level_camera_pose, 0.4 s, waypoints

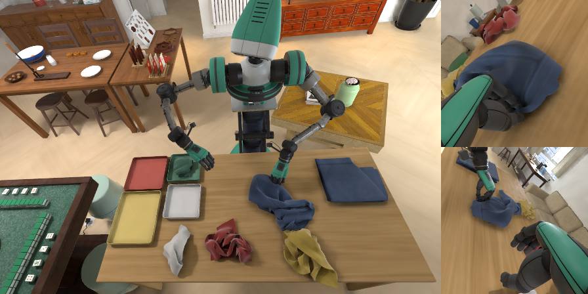R -158 915 612, 15 98 -9, 85 -17 -50, 48, tips 15 15 124, 21 78 126, 4 79 125, -12 79 121, -28 80 110. L 204 1090 591, -2 100 -4, 51 4 86, 0, tips 15 -37 126, 21 -54 126, 4 -51 127, -13 -47 121, -28 -49 109. Base. Camera 1108, -7 79 61, 100 9 0
R461729403515598491585483450048t500500500i500500500m500500500r500500500l500500500 L551773398498600496551504586000t500500500i500500500m500500500r500500500l500500500 B500500500

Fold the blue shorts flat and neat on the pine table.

R461729403515598491585483450049t500499500m500499500r500502500 L551772398498600497550504586000t505459479i498521490m501513493l500499500
